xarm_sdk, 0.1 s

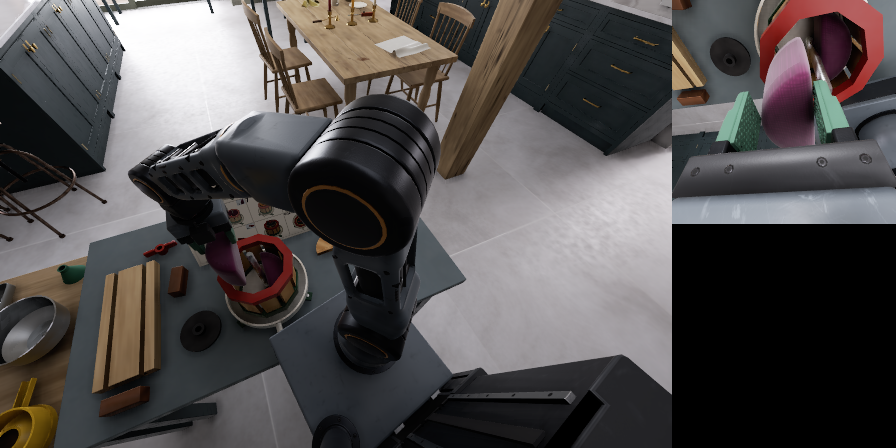R 376 190 1063, 0 0 -100, -16 -99 0, 54. Base. Camera 1 127 1522, 48 -31 -82, -55 -84 0
arm.set_servo_cartesian([376.3, 190.2, 1062.7, -180.0, -0.2, -9.3])
arm.set_gripper_position(491)
base.move(0.0, 0.0, 0.0)

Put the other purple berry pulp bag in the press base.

arm.set_servo_cartesian([376.4, 190.3, 1045.6, -179.8, 0.0, -9.3])
arm.set_gripper_position(402)
